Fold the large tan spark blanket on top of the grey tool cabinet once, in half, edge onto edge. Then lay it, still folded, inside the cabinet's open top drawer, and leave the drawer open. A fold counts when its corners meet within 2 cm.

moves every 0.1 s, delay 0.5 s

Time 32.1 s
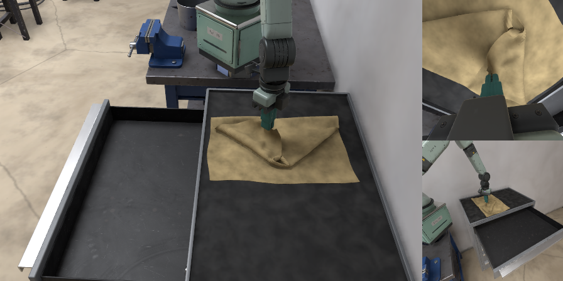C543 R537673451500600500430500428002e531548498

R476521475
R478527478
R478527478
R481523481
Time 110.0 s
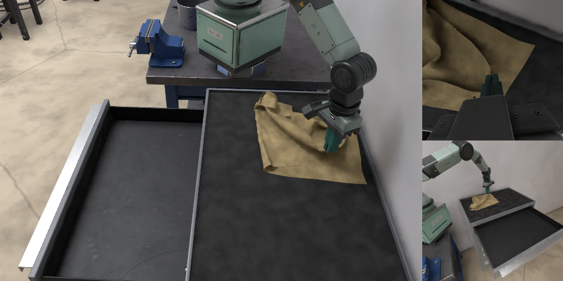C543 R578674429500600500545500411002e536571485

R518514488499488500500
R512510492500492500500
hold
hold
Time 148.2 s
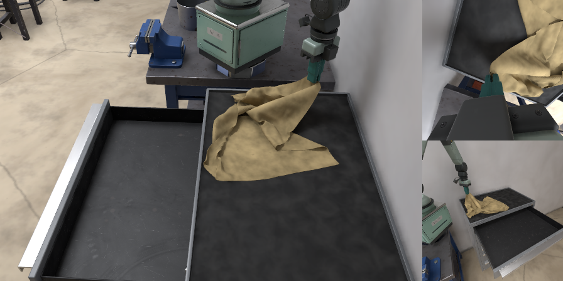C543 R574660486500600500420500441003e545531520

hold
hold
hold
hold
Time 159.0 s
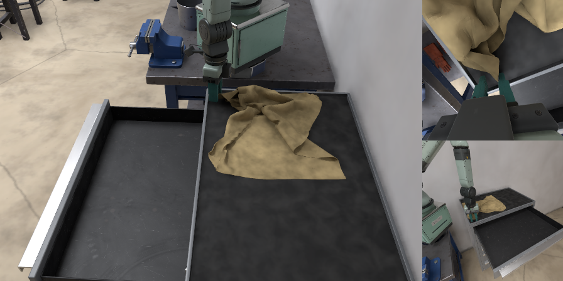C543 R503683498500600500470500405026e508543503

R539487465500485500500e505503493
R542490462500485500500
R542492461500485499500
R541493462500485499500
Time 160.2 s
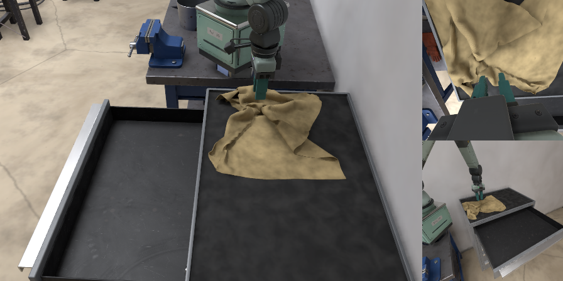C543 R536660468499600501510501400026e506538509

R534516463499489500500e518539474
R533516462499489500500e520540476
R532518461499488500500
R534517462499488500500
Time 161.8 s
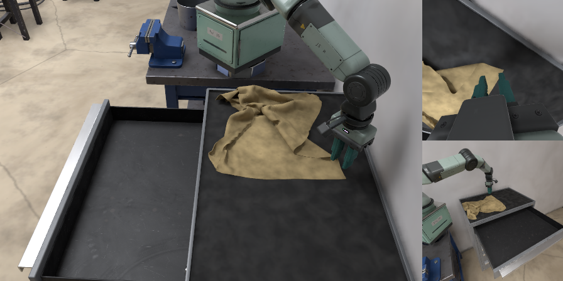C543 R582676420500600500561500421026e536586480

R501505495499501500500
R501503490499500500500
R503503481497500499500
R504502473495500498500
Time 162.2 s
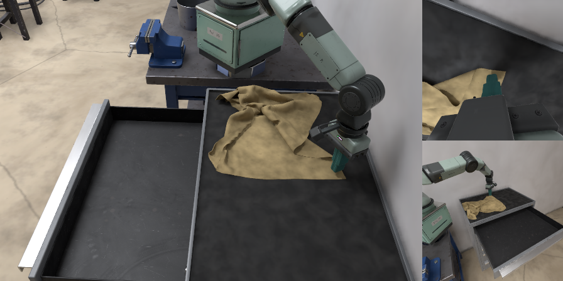C543 R581683420500600500542500409000e537589480

R505502470493500498500
R505502470492499497500
R505502470489499496500
R506502470487500496500
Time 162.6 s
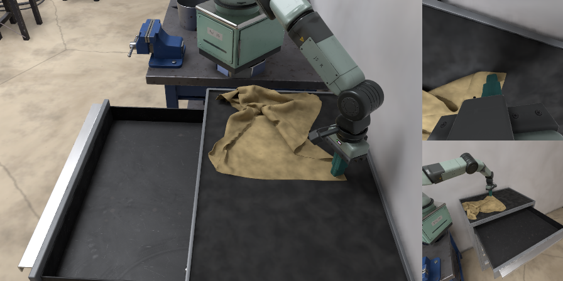C543 R581685418500600499539499408000e538592479

R506502469486500496500
R506502469486500496500
R505502469486500496500
R506502471487500496500
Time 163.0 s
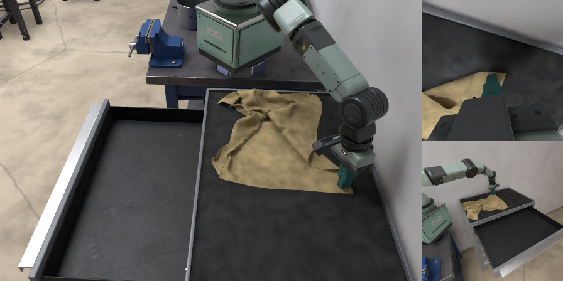C543 R583685407504600491539490409000e543600480

R505499478490500497500
R503495487494500498500
R497486499500500500500
R492476509505500502500
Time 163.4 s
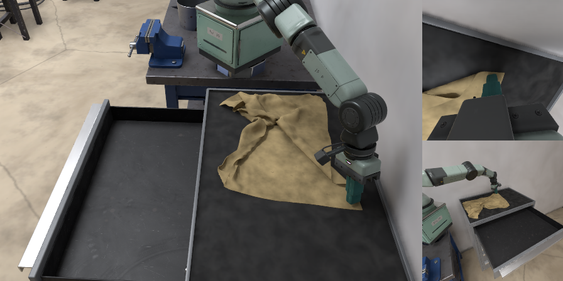C543 R586684395510596473538472412000e544604480

R488468518508499504500
R488467522510499504500
R491477516507500503500
R497491507504500501500
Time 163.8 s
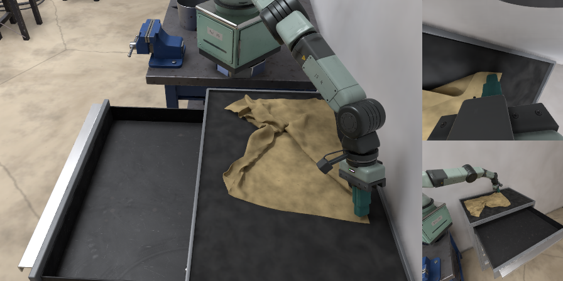C543 R588683386514591461536459416000e546609480

hold
hold
R494498510503507500530e491490500
R486496520506515500500
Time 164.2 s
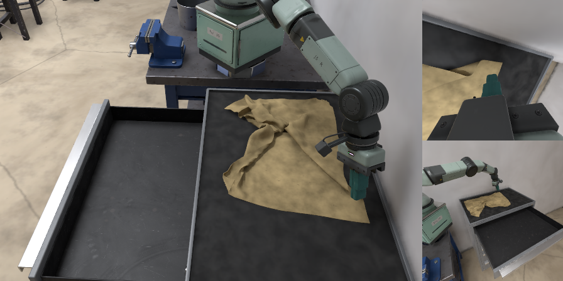C543 R584672392510595470538468413000e541595480

R482493524507518500500
R483494524508518500500
R483494525508518500500
R484495524508518500500
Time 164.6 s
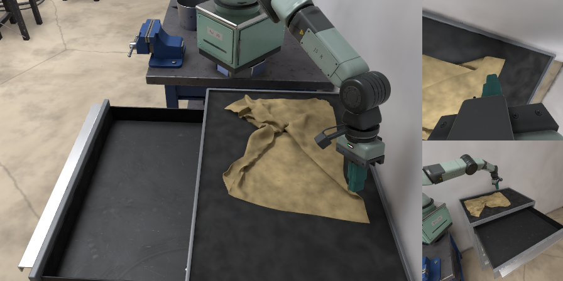C543 R583670393509596473538471412000e541594480

R483495524508518500500
R484496524508518500500
R483497524508518499500
R482498524508519499500
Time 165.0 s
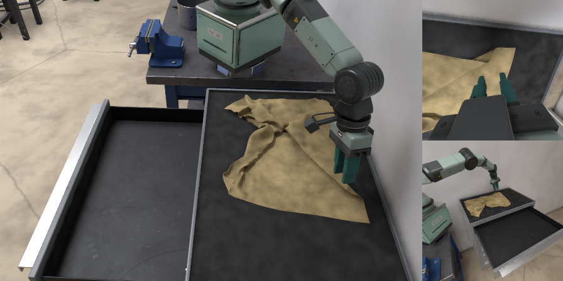C543 R577668402504598480517480404030e535584481

R482499524507519500500
R482499524505518500500
R481500525503518500500
R479501526501519500500e484477511
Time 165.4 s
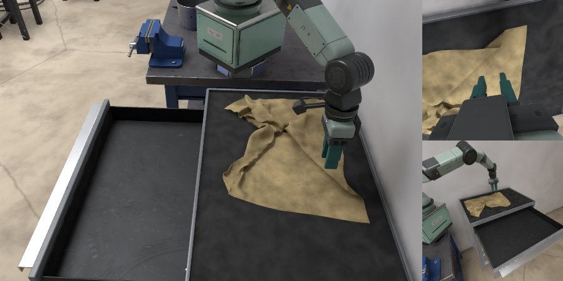C543 R570666412500600490492490401030e530575482

R479502526500520500500
R479503524500520500500
R478504524500520500500
R478505524501519500500
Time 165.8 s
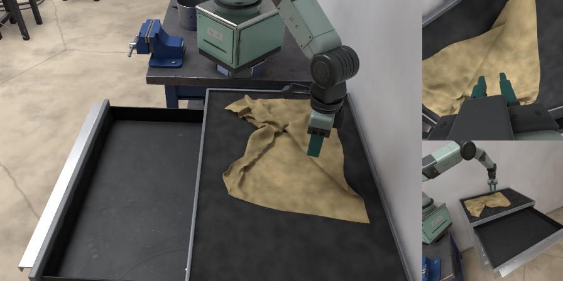C543 R562665422500600499465499406030e526568485

R478505524501519500500
R479504524500519500500
R478504525500520500500
R480504523500518500500
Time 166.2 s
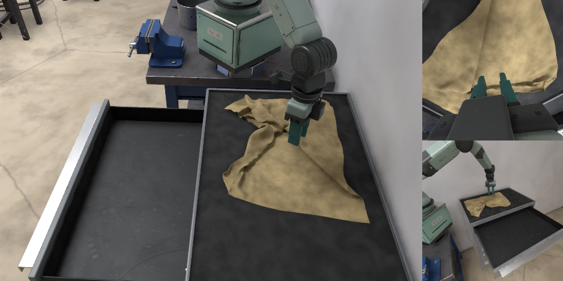C543 R553666432500600500441500420030e520559489

R487502515500512500500
hold
hold
R500501500
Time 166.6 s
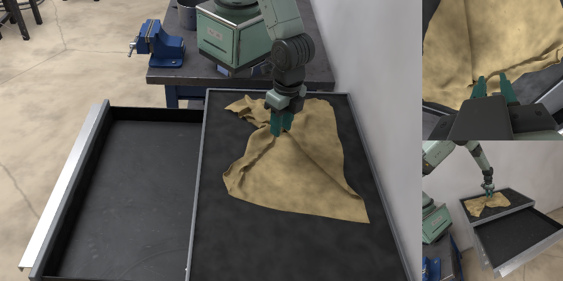C543 R544668442500600500421500439030e518552494

R500501500501501500500
R501503500501507500500
R502505500500513500500
R502507500500517500500
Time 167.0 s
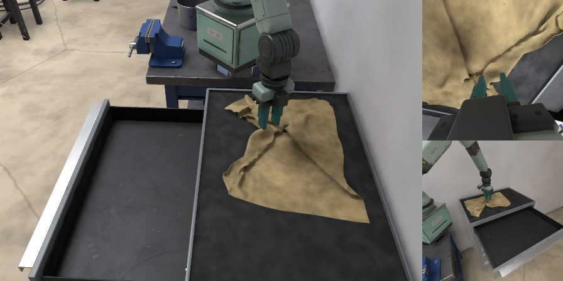C543 R538669448500600500411500454030e517548497

R502507500500518500500
R502507499500518500500
R502507500500518500500
R502507500500517500500
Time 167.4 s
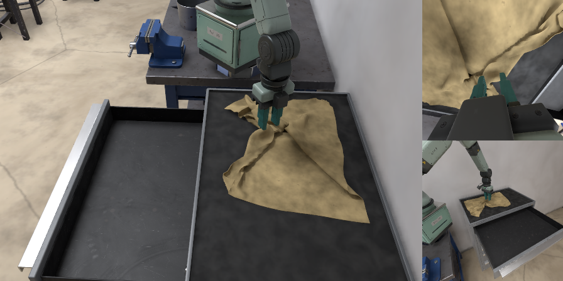C543 R538670448500600501409500458030e517549497

R502507501500517500500
R502507500500518500500
R501507500500517500500
R502507500500515500500
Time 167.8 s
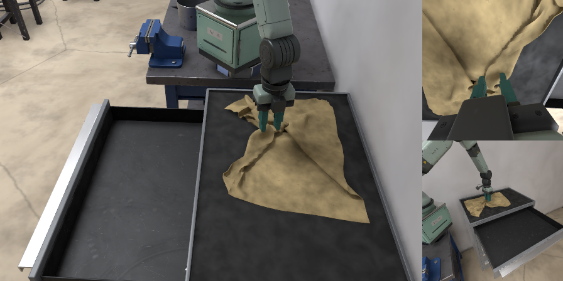C543 R539673448500600501402500482030e521550496

R502508500500513500500
R501511500500508500500
R500514500
R500515500e499510493
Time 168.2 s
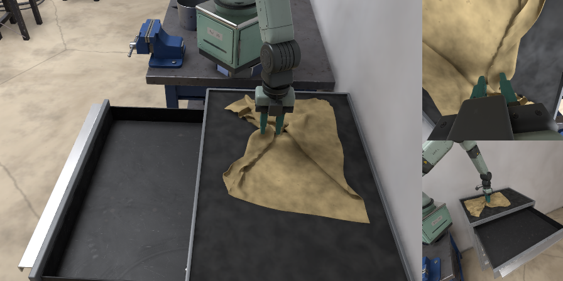C543 R540675448500600501400500504030e524551495

R500514500e499510494
R500509500e500506496
Re501502499
hold
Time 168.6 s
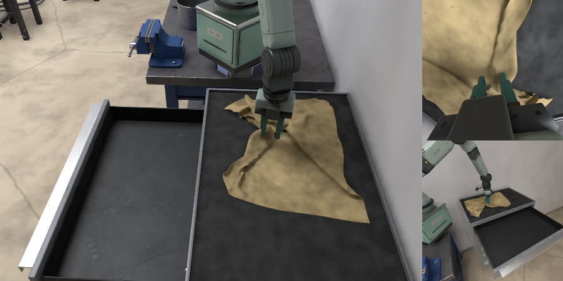C543 R540679448500600501403500525030e527553493

hold
R501500500500501500490
R502500500500501500490
R502500499500500500490
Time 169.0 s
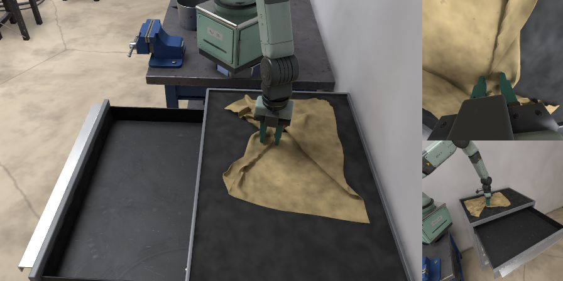C543 R540684448500600501403500525030e527557491

R502500500500499500490
R502500500500500500490
R501498500500500500490
R497489500500500500492
R492480501500500500495
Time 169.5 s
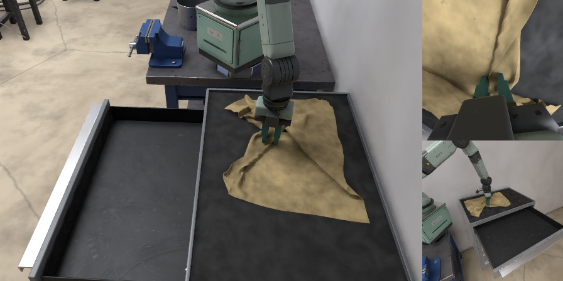C543 R541684448500600501403500526022e528557491

R489474500499500500495
R489476500
R494485501
hold
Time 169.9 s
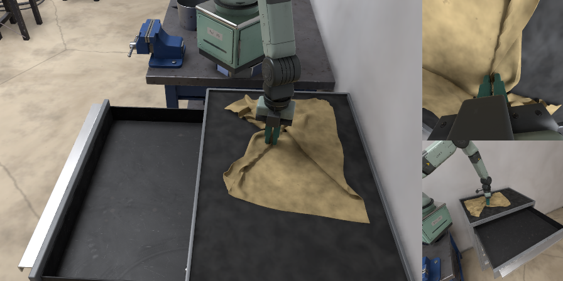C543 R541684448500600501403500525010e528557491

hold
hold
R485489498501495500500
R470479497500489500500
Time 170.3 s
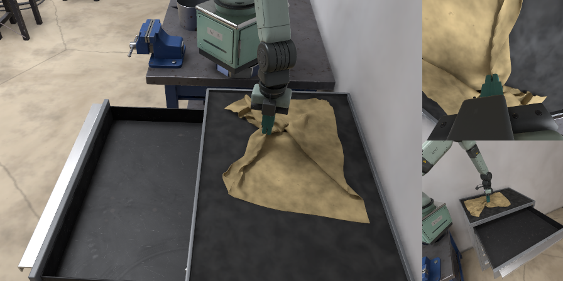C543 R537674448500600500403500525002e525550495

R460476497500486500500
R460482499500487500500
R460492498500491500500e470497506
R462502499e473503502
R464510499
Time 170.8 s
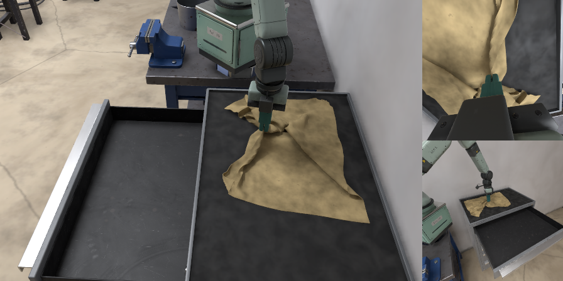C543 R533671448500600500402500521002e523549496

R465514499
R466517500
R469516500
R480511500
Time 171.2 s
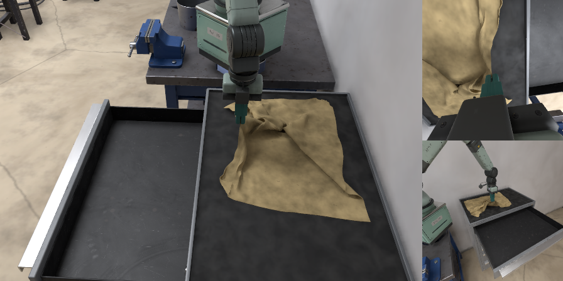C543 R519665447500600500400500506002e510545501

R492504499
hold
R500500500
hold
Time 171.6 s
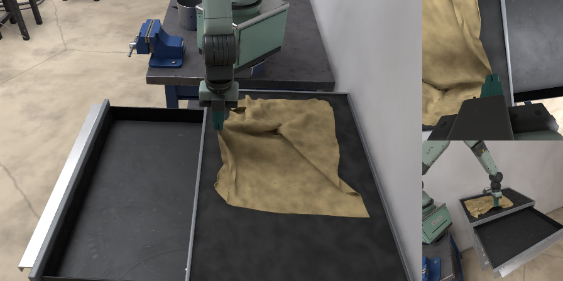C543 R503671447500600500400500505002e501549499

hold
R502511500
R504522499
R505528499
R504526498
R502516499
R502506499
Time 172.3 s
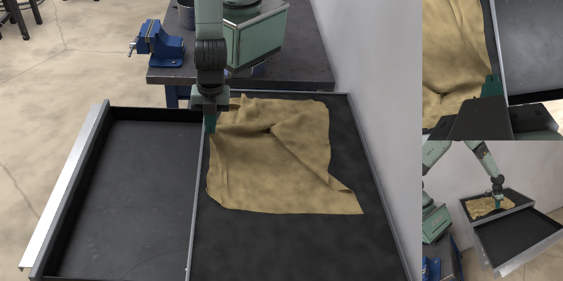C543 R499673446500600500400500505002e498551499

hold
hold
hold
R499500501500499500516
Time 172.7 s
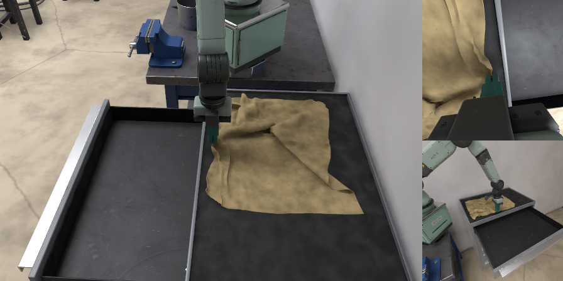C543 R501683446500600500400500505002e499557494

R498500501
R497501500500500500500
R497500500
R494499501
R492494501
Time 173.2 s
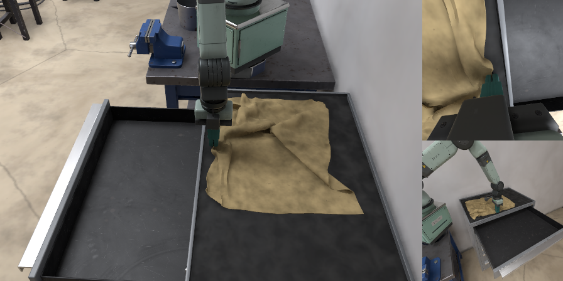C543 R501684446500600500400500505002e500558493

R494479500
R501463500
R520464498500498500500
R539475498500495500500
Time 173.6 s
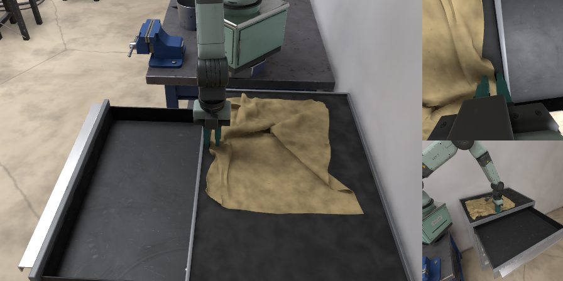C543 R500684446500600500400500505018e499559493

R552486498501493500500
R556491497500493500500e529495497
R560494496500493500500e530499496
R558495496500493500500e530501495
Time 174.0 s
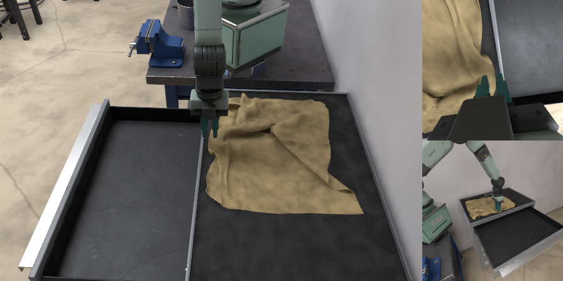C543 R499674446500600500400500505018e498553497

R559496496500493500500e532503495
R557498496500493500500e531505495
R556503496500492500500e530509493
R555508497500490500500
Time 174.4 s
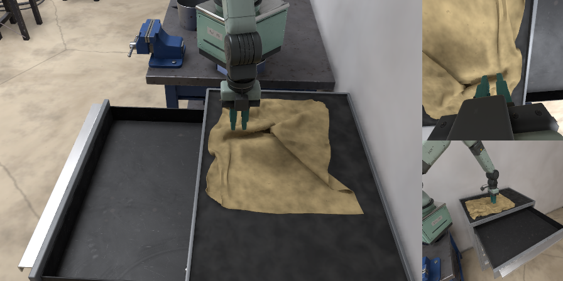C543 R520668445500600500400500495018e509548498

R552513498500490500500
R552516498500489500500
R550519498500488500500
R546518498500488500500
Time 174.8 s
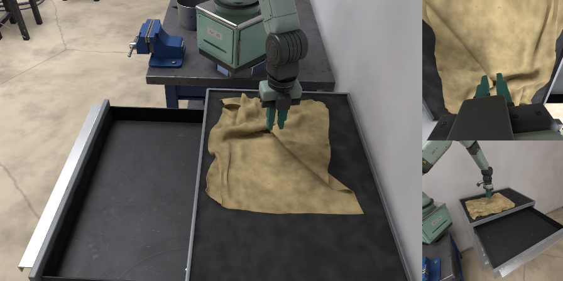C543 R545667444500600500401500485018e522549496

R530512499
R511504500499497499500
R500500499
hold
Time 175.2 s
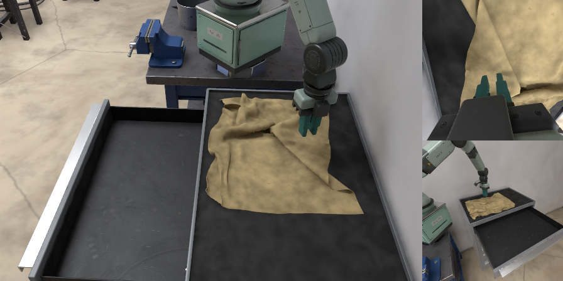C543 R566673443499600500404500470018e534555493

R500502500
R500513500
R500524500
R499523500
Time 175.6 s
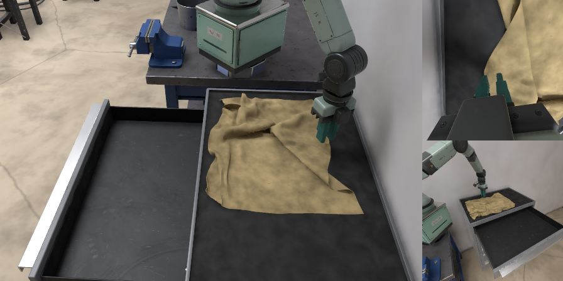C543 R576677443500600500408500462018e542562491

R500514500
R502507502
R506503504
R514502509
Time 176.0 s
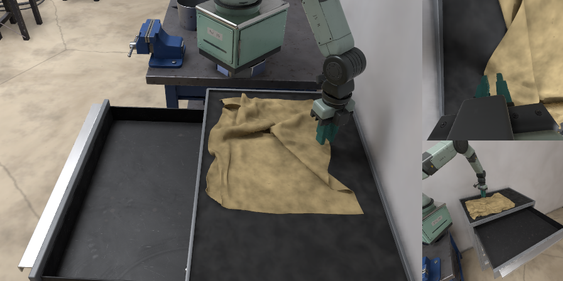C543 R576680443500600500408500462018e542562490

R521502514
R526502516500500499500
R526502516500500498500
R523501514500500497500
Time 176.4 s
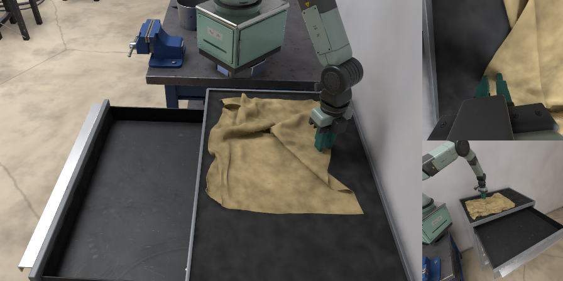C543 R577685443500600500408500462018e543567488

R519499512
R513493508501500498500
R505485503
R499472499e489483505
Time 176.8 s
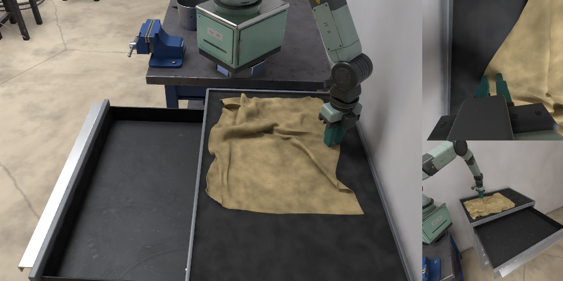C543 R584685447501600500408501462018e548566490

R496463496500499500500e486478508
R486467487500494501500e481484503
R477477479500487501500
R468485471500483501500
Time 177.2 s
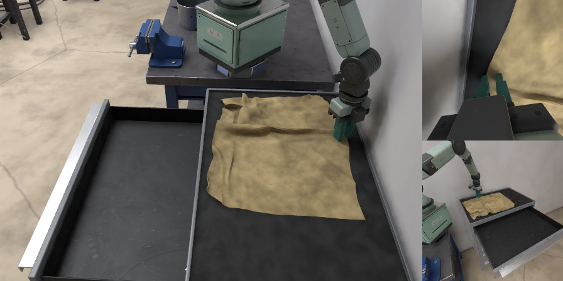C543 R592684452504600500408503462018e552565492

R467490470500482501500
R464491467500482502500
R465491467499481502500
R464491466499481501500
